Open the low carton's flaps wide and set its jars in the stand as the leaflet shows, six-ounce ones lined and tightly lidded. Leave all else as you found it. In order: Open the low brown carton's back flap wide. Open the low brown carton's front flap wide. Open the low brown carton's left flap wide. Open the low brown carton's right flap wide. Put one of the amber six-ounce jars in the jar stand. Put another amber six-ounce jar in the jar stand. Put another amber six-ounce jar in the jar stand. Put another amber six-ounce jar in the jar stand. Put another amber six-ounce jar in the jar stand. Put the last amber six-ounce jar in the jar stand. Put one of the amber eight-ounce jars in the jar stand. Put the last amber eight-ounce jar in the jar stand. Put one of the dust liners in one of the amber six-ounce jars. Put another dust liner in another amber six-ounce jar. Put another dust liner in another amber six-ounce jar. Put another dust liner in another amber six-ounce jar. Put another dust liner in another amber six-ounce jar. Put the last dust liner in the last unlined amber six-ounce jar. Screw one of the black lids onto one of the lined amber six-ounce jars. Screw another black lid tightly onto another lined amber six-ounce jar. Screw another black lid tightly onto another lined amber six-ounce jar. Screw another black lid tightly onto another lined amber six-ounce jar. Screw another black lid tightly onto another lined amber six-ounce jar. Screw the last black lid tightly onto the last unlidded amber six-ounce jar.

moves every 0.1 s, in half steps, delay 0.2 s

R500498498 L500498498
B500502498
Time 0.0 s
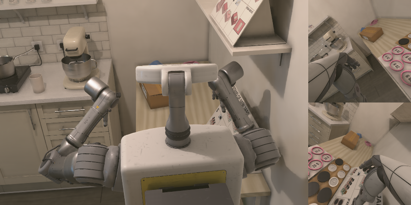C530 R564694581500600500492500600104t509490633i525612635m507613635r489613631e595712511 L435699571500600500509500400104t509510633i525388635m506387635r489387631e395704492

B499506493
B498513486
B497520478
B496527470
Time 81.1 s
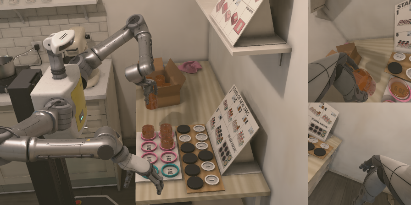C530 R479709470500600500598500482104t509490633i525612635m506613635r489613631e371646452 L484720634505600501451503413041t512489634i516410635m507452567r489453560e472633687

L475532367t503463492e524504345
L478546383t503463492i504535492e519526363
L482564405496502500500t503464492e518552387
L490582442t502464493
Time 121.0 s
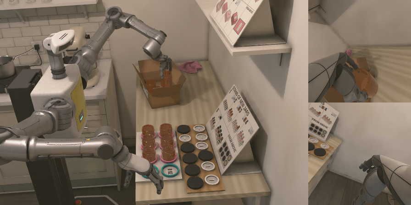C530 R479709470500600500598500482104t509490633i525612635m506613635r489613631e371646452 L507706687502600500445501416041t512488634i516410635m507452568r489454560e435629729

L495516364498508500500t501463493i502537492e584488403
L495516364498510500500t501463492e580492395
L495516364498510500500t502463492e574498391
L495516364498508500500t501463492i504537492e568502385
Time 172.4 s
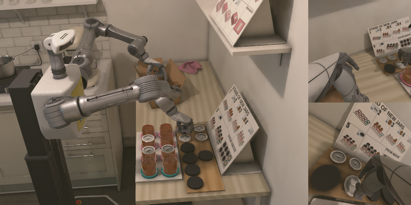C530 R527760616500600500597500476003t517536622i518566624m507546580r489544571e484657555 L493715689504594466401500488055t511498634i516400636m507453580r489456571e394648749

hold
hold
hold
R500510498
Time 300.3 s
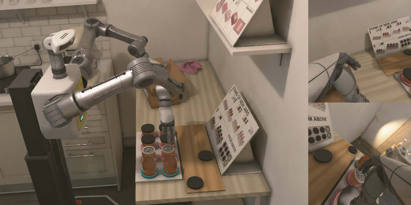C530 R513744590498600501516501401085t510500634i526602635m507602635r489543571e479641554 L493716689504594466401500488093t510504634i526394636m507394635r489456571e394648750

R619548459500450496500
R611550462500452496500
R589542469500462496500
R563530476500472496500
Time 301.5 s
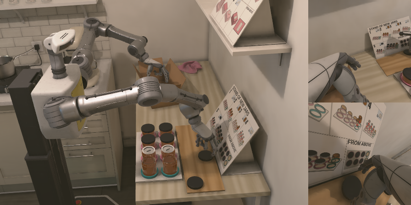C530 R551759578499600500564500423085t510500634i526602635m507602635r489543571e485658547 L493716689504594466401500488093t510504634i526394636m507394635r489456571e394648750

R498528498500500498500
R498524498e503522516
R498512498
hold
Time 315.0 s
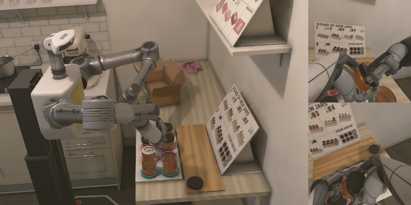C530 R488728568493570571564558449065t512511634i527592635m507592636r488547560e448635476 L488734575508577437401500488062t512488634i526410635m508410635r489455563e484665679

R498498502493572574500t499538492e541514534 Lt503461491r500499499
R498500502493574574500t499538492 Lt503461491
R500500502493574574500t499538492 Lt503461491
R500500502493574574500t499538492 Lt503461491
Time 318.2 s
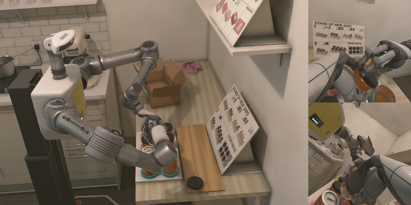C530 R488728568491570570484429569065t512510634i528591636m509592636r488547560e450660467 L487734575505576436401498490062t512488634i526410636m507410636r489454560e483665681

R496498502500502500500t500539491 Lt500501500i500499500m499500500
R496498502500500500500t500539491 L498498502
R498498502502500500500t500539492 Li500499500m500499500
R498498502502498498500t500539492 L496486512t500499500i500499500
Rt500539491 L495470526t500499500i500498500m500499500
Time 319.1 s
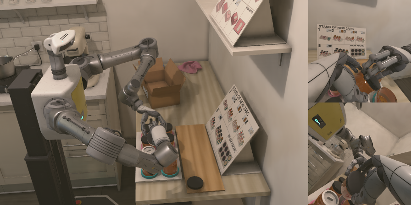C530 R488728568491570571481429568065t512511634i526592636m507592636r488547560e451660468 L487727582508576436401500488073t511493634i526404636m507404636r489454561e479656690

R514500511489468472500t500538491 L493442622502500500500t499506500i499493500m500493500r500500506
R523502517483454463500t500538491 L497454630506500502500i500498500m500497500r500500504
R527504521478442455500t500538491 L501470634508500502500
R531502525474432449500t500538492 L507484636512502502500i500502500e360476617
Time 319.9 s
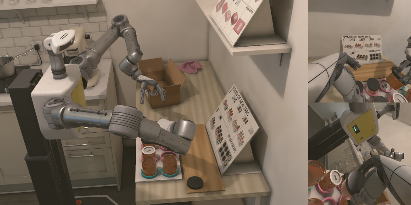C530 R496730573491587549419465547065t512511634i526592636m507592636r488547560e468652490 L486712629507582443401500488093t510504634i526395636m507394635r489457571e438641734

R523510523459416470500t500538492e543488636 L515506634518500501500
R517518517463414475500t500538492e533492635 L515506632518500501500
R508528510469410481500t500538492 L515506628518500503500
R502536504475408485500t500538492 L513506624518500503500
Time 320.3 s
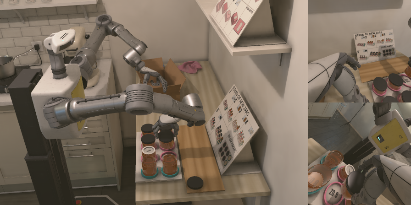C530 R502733576494598520400495498065t512511634i526592636m507592636r488547560e478646516 L490713657506588453401500487093t510504634i526395636m507394635r489457571e412644746

R498538502484410491500t500538492 L510504606516500501500
R496536498492418496500t500538492 L507502580512502500500
R496528498496432498500t500538492 L504502546
R498520496498452498500t500538492e499496532 L501500516504500500500
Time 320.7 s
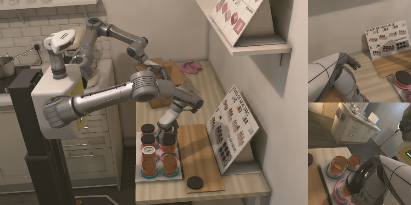C530 R504741578499600501425500433065t512511634i526592636m507592636r488547560e481645540 L493715686505593464401500487093t510504634i526395636m507394635r489457571e395648749

R498512498500472498500t500538492
R498504498500488500500t500538492
Rt499538492
Rt499538492
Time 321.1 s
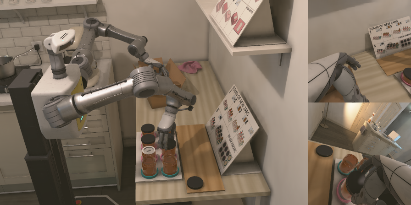C530 R504745577500600500448500415065t512511634i526592636m507592636r488547560e481644543 L493716690504594466401500488093t510504634i526395636m507394635r489457571e394648750

R496498498500500498500t499538492
Rt499538492
Rt499538492
Rt499538492 L498496494
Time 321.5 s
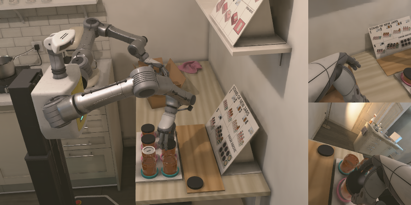C530 R504745577500600500449500414065t512511634i526592636m507592636r488547560e481643544 L493716690504594466401500488093t510504634i526395636m507394635r489457571e394648750

Rt499538492 L498496492
Rt499538492
Rt499538492
Rt499538492m501482496
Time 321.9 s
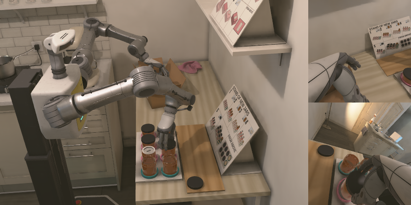C530 R504745577500600500449500414065t512511634i526592636m507592636r488547560e481643544 L493715689504594466401500488093t510504634i526395636m507394635r489457571e394648749

Rt499538492
R498506498498500500500t499538492
R496518496494500500500t499538492
R496526496494500500500t499538492
R498526496496500498500t499539492
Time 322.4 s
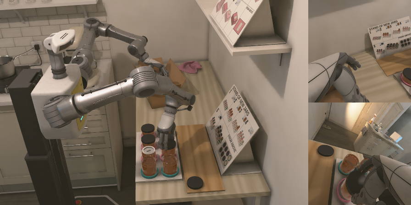C530 R504746577500600499449499414065t512511634i527592636m508592636r488547560e481645545 L493715689504594466401500488093t510504634i526395636m507394635r489457571e394648749

R498526498t499539492
R498524498t499539492
R496516498t499539492
R496506496t499539492
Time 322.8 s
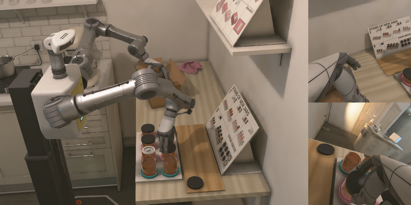C530 R504751577501600496449497414065t512511634i527592636m508592636r488547560e482648547 L493715689504594466401500488093t510504634i526395636m507394635r489457571e394648749

Rt499539492
Rt499539492
R498500498t499536493i497480498m500483497
Rt499518498i498491499m500492499
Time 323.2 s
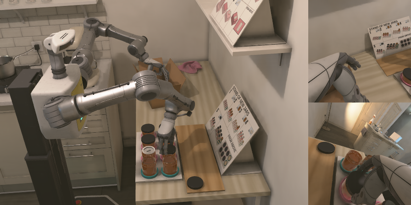C530 R504753577501600496449497414065t512511634i527592636m508592636r488547560e483649547 L493715689504594466401500488093t510504634i526395636m507394635r489457571e394648749

Rt500499500i500500501m500499500
Ri500501500m500501500
hold
Rt500501500i500501500m500501500
R498500498t500499500i500501500m500501500
Rt499496500i500505500m500505500r500499501
Rt499491500i499508500m500508500r500498505
Ri499510500m499510500r500499505
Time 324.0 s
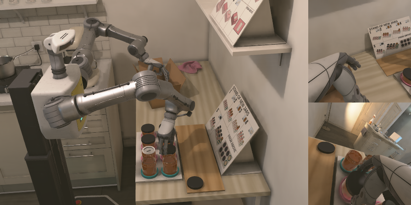C530 R504753577501600496449497414071t512507633i527595636m508595636r488547560e483650547 L493715689504594466401500488093t510504634i526395636m507394635r489457571e394648749

Rt499496500i499505500m499505500r501499506
Rm499501499r501499506
Ri500498499m500498499
R498484498t500501500i500497500m500498500r500499503
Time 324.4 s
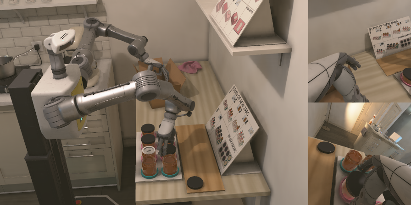C530 R504753577501600496449497414088t510499634i526604636m507604636r489545568e483650547 L493715689504594466401500488093t510504634i526395636m507394635r489457571e394648749

R498462498r500499502
R498442496500498500500 L496498498
R500434494500496500500
R509448482500482502500
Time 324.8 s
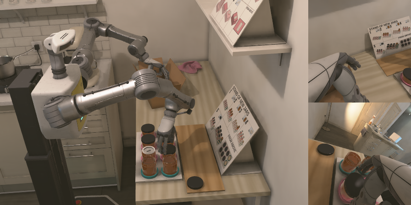C530 R504747577501600496450497414085t510500634i526601636m507602635r489543571e481645545 L493715689504594466401500488093t510504634i526395636m507394635r489457571e394648749

R523472461500460502500e489470486
R536492437500438502500e487468474
R545498420502420500500e484466457
R549498412502412502500
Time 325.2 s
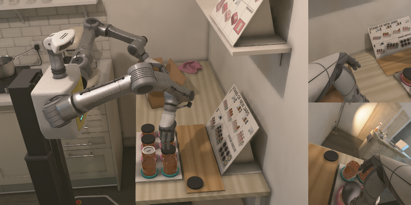C530 R508740570501600497474497404085t510500634i526601636m507602635r489543571e479637541 L493715689504594466401500488093t510504634i526395636m507394635r489457571e394648749

R551498408500408502500e480482407
R550498406500408500500e476488393
R552500406502406500500e468492383
R553498410502406500500e459504369
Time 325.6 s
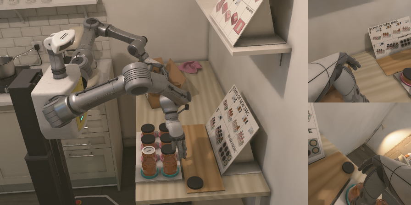C530 R519740552500600499537499407085t510500634i526601636m507602635r489543571e474632523 L493715689504594466401500488093t510504634i526395636m507394635r489457571e394648750

R553500410502408500500e451516366
R543526420502418498500
R528564443502436498500
R513582471502460498500e504570456
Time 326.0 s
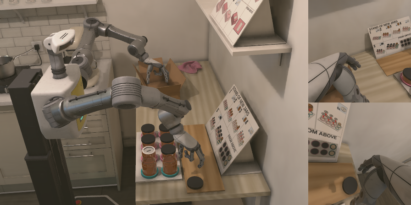C530 R530742535499600500585500447085t510500634i526601636m507602635r489543571e466634498 L493715689504594466401500488093t510504634i526395636m507394635r489457571e394648750

R506574490500478498500e513568473
R500548496
hold
R496504500502500498500
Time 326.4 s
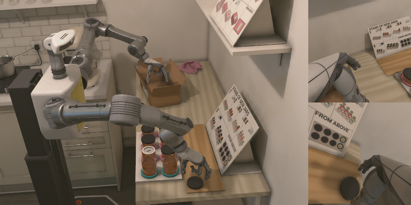C530 R533756531499600499594500466085t510500634i526601636m507602635r489543571e467645492 L493715689504594466401500488093t510504634i526395636m507394635r489457571e394648750

hold
R498500498
R500508498
R500520500
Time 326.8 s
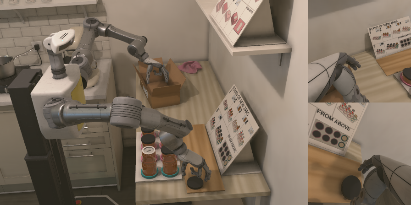C530 R532757531500600500594500466085t510500634i526601636m507602635r489543571e467646492 L493715689504594466401500488093t510504634i526395636m507394635r489457571e394648750

R498530500
R498532500
R498530500
R498526500
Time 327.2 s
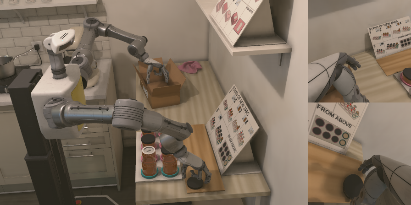C530 R533762531500600500594500466085t510500634i526601636m507602635r489543571e469650492 L493715689504594466401500488093t510504634i526395636m507394635r489457571e394648750

R496520498
hold
hold
R498500498
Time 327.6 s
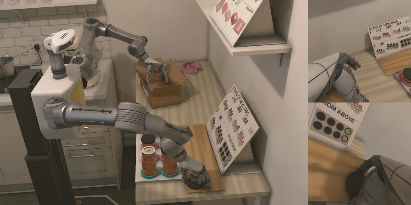C530 R533766531500600500594500466085t510500634i526601636m507602635r489543571e470653493 L493715689504594466401500488093t510504634i526395636m507394635r489457571e394648750

Rt500501500i500501500
Rt501505500i500498500m500496500
Rt501506500i500496500m500495500
Rt501506500
Rt501506500i500497500m500495500
Rt501506500i500496499m500495500
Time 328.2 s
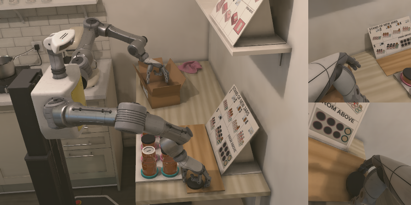C530 R533766531500600500594500466077t511505634i526599636m507599635r489543571e470653493 L493715689504594466401500488093t510504634i526395636m507394635r489457571e394648750

Rt501505500m500495500
Rt500500501i500495500m500499500
Rt500509500m500496500r500500499
Rt502525498i499490501m500489499r500500497
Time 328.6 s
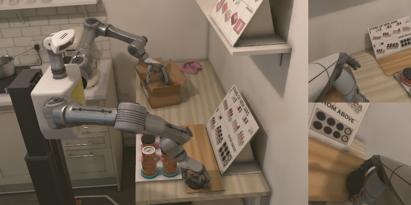C530 R533766531500600500594500466070t512509634i526595635m507596635r489543571e470653493 L493715689504594466401500488093t510504634i526395636m507394635r489457571e394648750

Rt503538492i498483499m499482497
Rt503538492i498481499m499481497r500500497
Rt503538491i498479498m499479496r500500497
Rt503537491r500500497
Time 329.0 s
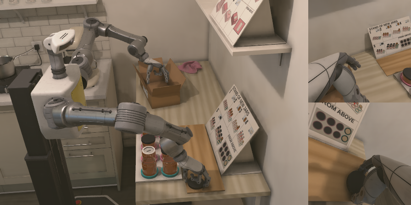C530 R533766531500600500594500466066t512513634i526595636m507595635r489543569e470653493 L493715689504594466401500488093t510504634i526395636m507394635r489457571e394648750

Rt503537491m500479496r500500497
Rt503537491r500501497
Rt503537492r500501497
Rt502537492r500501497
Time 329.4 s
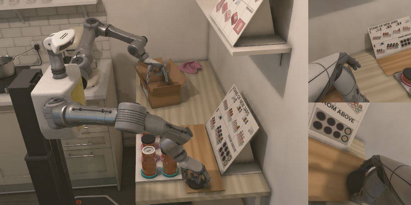C530 R533766531500600500594500466066t512513634i526594635m506595635r489543565e470653493 L493715689504594466401500488093t510504634i526395636m507394635r489457571e394648750

R496498496t502538492
Rt502538492m500480497r500501498
R498500496t502538491r500502499
Rt502538491
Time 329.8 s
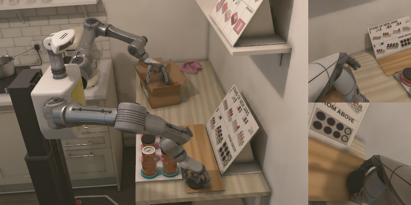C530 R532766531500600500594500466066t512512634i526594635m507595635r489545561e470653493 L493715689504594466401500488093t510504634i526395636m507394635r489457571e394648750

Rt502538491
R498494498t502538491
R498472498t502538491
R498444498t502538491
R498408498504500500500t502538491e469442485
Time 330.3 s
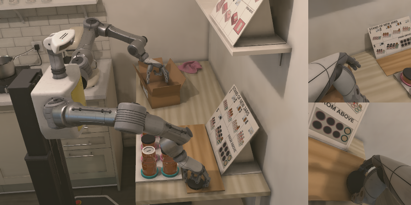C530 R532766531500600500594500466066t512512634i526594635m507595635r489547560e470653493 L493715689504594466401500488093t510504634i526395636m507394635r489457571e394648750

R488390504506500498500t502538491e459432480
R461402525510500498500t502538491e459440482
R430432549512500498500t502538491
R408468568512500496500t502538491
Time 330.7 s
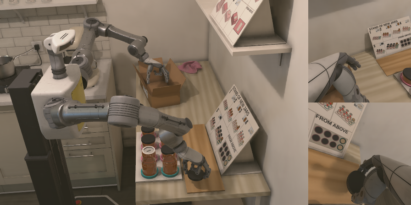C530 R531747532502600503594499465066t512512634i526594635m507595635r489547560e462639488 L493715689504594466401500488093t510504634i526395636m507394635r489457571e394648750

R397490578512500496500t502538491
R391500584514500497500t502538491
R389502582514500497500t502538491
R389502582514498497500t502538491e529506535
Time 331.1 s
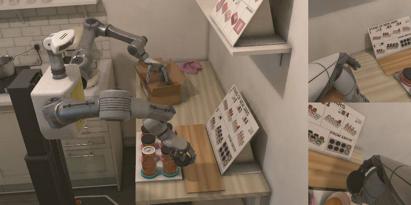C530 R512741546505599511594499465066t512512634i526594635m507595635r489547560e460636488 L493715689504594466401500488093t510504634i526395636m507394635r489457571e394648750

R389502582514498495500t502538491e542510552
R391500580512500496500t501538491e551518566
R401504574512500498500t501538491e553528572
R430516553508500500500t501538491
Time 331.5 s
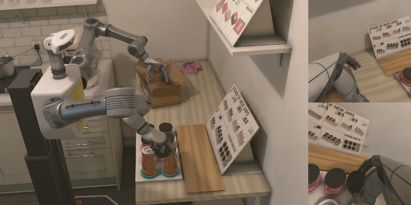C530 R490741564509597521594499466066t512512634i526594635m507595635r489547560e467638498 L493715689504594466401500488093t510504634i526395636m507394635r489457571e394648750

R459524530506500500500t501538491
R480518511t501538491
Rt501538491
Rt501538491
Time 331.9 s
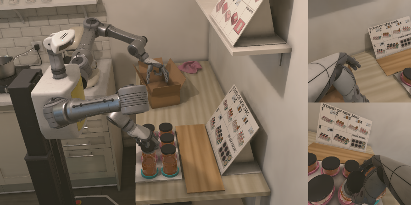C530 R478743573510596525594499465066t512512634i526594635m507595635r489547560e474643507 L493716690504594466401500488093t510504634i526395636m507394635r489457571e394648749

Rt501538491
R498502500t501538491
R500514500t501538491
R502524502t501538491
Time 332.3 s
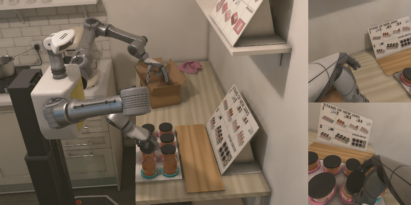C530 R477744574510596526594500466066t512512634i526594635m507595635r489547560e475644508 L493715689504594466401500488093t510504634i526395636m507394635r489457571e394648749

R502522500t501538491
R500514500t501538491
R500504506t501538491
R502502512496500500500t501538491
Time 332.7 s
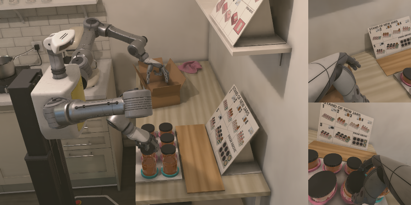C530 R478748574509596526594500466066t512512634i526594635m507595635r489547560e476648509 L493715689504594466401500488093t510504634i526395636m507394635r489457571e394648749

R503504514484500507500t501538491
R504506512470500511500t501538491
R502508510464500513500t501538491
R500512508466500511500t501538491
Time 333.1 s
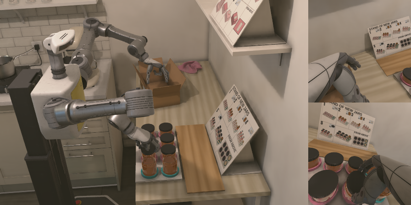C530 R478750576507598519594500466066t512512634i526594635m507595635r489547560e479648517 L493715689504594466401500488093t510504634i526395636m507394635r489457571e394648750

R498510500480500507500t501538491e508496544
R496506494t501538491
Rt501538491
Rt500538491
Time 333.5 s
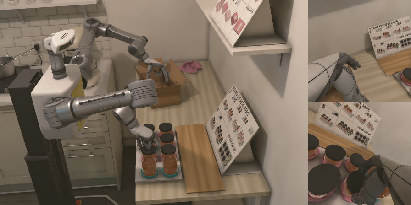C530 R479752577501600500594499465066t512512634i526594635m507595635r489547560e481646526 L493716689504594466401500488093t510504634i526395636m507394635r489457571e394648749

R498502496500500502500t500538491
Rt500538491m500480497
Rt500538491
R498504496t500538491
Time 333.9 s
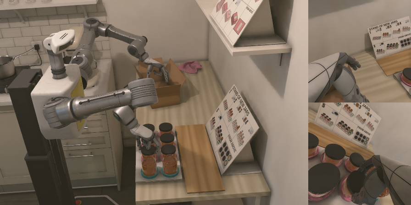C530 R479752577500600500594500466066t512512634i526594635m507595635r489547560e481646526 L493715689504594466401500488093t510504634i526395636m507394635r489457571e394648749

R498508496t500538491
R498510498500506500500t500538491
R498510498500526500500t500538491
R500510498502552502500t500538491
R500510498502578502500t500538491
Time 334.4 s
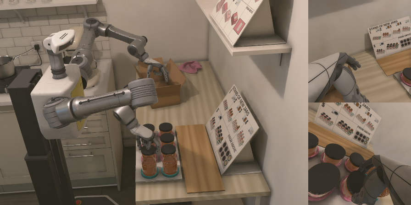C530 R479752577501600499593499464065t512512634i526593635m507594635r489547560e481647527 L493715689504594466401500488093t510504634i526395636m507394635r489457571e394648749

R502510498502596500500t500538491
R500510498500602500500t500539491m500481497
R502510498500604502500t500538491e510550510
R502510498502604502500t500539491
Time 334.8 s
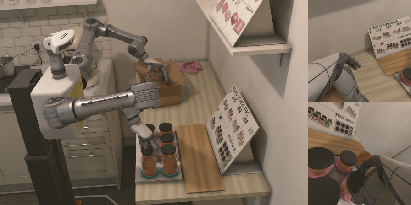C530 R479752577501600500558499419066t512512634i526593635m507594635r489547560e484656532 L493715689504594466401500488093t510504634i526395636m507394635r489457571e395648749

R502510496502604500500t500538491
R502510496502604500500t500538491
R502510494502604500500t500538491
R500510494502604500500t500538491
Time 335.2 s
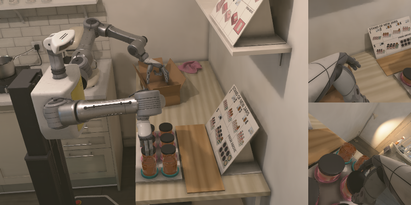C530 R479752577500600499488499401065t512512634i527593635m507594635r489547560e485664530 L493715689504594466401500488093t510504634i526395636m507394635r489457571e394648749

R500510494502604500500t500538491
R502510494502604500500t500538491
R500510492502604498500t500538491e483526431
R500510492500604498500t500538491
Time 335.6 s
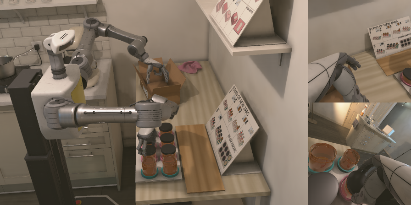C530 R480752577499600500425499434065t512512634i527593635m508594635r489547560e484672519 L493715689504594466401500488093t510504634i526395636m507394635r489457571e394648749

R500510492500600500500t501538491
R500510492502582500500t501538491
R498510492502560498500t501538491
R498510494502532498500t501538492
